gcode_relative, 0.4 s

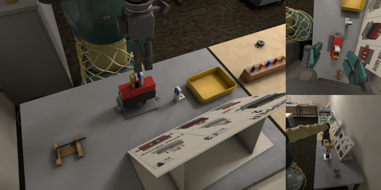R 670 25 209, 0 0 -100, 100 -2 -1, 73. Camera 1069 -88 601, -55 17 -81, 30 96 0

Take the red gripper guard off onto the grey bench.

G91 G1 X8.2 Y-7.3 Z-7.6 A-0.2 B-0.4 C5.6 S69.9
